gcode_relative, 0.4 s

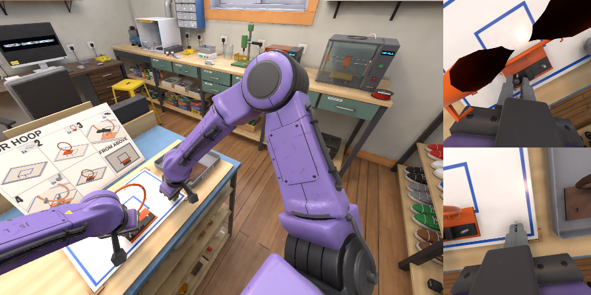R 515 -203 44, 28 7 -96, 22 -97 0, 3. L 493 -33 58, 27 -10 -96, -47 -88 -4, 18. Base. Camera 112 -60 605, 55 -53 -64, -70 -72 0

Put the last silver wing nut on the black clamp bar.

T1 G91 G1 X-0.5 Y6.2 Z27.0 A0.1 B0.0 C0.9 S0.0
T2 G91 G1 X-32.3 Y27.5 Z24.4 A-1.5 B0.8 C8.8 S18.4
